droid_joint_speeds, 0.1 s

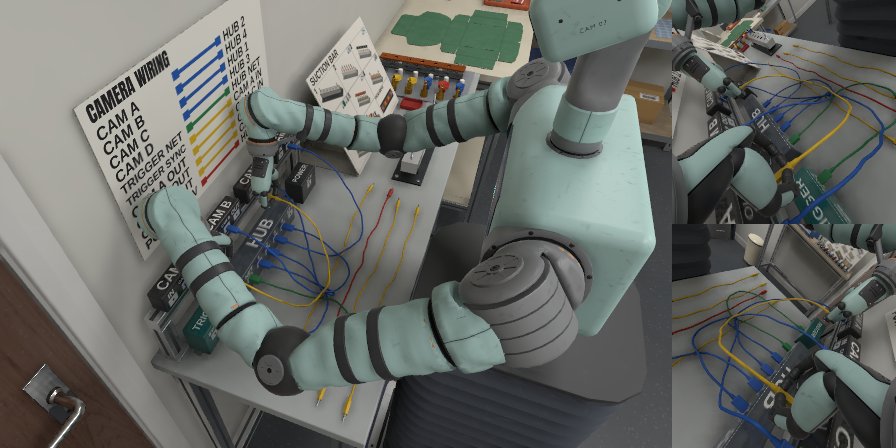R joints 57 12 -19 68 99 -131 -3, 518 -71 140, -8 -29 -95, 0 96 -29, 0, tips 15 31 90, 16 46 91, 6 38 53. L joints 54 26 -23 73 109 -128 -6, 517 154 141, -8 29 -95, 0 96 29, 0, tips 15 -30 89, 16 -46 91, 6 -37 53. Torso joints 330. Base. Camera 130 573 829, 24 -65 -72, -93 -35 0

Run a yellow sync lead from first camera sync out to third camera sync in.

[0.14, 0.11, -0.20, -0.21, 0.04, 0.29, -0.20, 0.99, 0.000, 0.000, 0.000, 0.000, 0.000, 0.000, 0.000, 0.000, 0.000, 0.11, -0.06, 0.02, -0.24, -0.06, 0.02, -0.12, 1.00, 0.000, 0.000, 0.000, 0.000, 0.000, 0.000, 0.000, 0.000, 0.000, -0.002, 0.000, 0.000, 0.00]
